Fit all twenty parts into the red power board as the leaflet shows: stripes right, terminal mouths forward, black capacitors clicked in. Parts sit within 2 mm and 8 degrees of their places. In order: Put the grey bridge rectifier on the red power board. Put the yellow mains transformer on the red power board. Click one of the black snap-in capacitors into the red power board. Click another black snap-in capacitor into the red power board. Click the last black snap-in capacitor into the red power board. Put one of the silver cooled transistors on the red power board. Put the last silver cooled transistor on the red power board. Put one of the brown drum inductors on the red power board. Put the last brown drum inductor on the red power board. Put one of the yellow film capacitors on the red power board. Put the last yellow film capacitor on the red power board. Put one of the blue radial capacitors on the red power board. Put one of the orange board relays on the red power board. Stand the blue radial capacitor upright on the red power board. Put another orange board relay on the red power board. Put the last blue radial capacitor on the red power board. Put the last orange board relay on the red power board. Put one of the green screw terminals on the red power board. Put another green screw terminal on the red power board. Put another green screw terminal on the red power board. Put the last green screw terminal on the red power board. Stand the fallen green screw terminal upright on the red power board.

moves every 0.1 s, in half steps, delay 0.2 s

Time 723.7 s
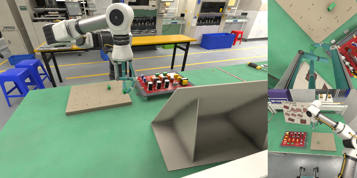C532 R489580375503600501588497547037t500553655i511502699m490503699e409530419

R484472509506618498500
R483474510504618499500
R482476513506618498500
R478478514506616498500e477478512
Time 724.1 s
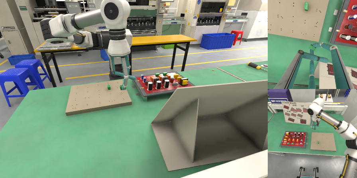C532 R487576376505600501599496484037t500553655i511502699m490503699e406525421

R476482515506616498500
R476484515507616500500
R475488516507618500500
R475492516509618499500e469482515
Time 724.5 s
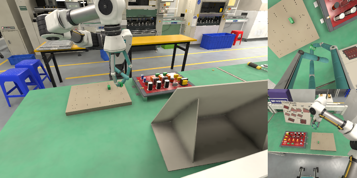C532 R483573378506600501569496428037t500553655i511502699m490503699e402521423

R473494517509618499500e467482516
R470496517509616499500e467482516
R470496517509616499500e464486519
R470498517509616499500e467486516
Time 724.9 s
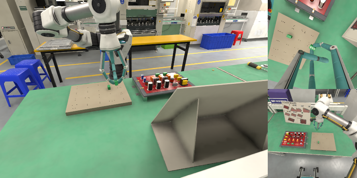C532 R479572380507600501511500401037t500553655i511502699m490503699e397518426

R469498518510616500500e465486520
R467500519510614500500e467486519
R466500518510610500500e464488522
R466500518509602499500e465488520
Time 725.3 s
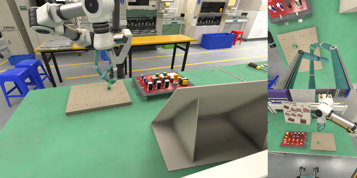C532 R473572383509600501449505414037t500553655i511502699m490503699e391515429

R469502518509590499500
R473504517507576500500
R478506514506558501500
R485504511503540500500
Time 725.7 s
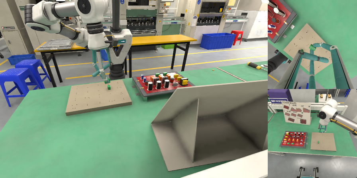C532 R468572385510600501411509455037t500553655i511502699m490503699e385512433

R490504507503524500500
hold
hold
hold
